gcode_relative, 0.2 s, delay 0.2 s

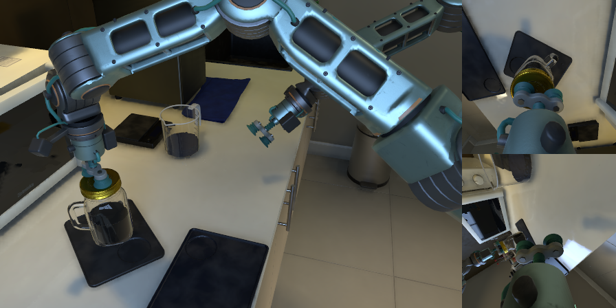R 500 282 126, 21 74 -64, -17 -62 -77, 40. L 481 649 151, -1 0 -100, 97 24 -1, 0. Camera -163 722 627, 72 -40 -57, -49 -87 0

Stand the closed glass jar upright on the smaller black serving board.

T2 G91 G1 X-0.1 Y0.6 Z-0.5
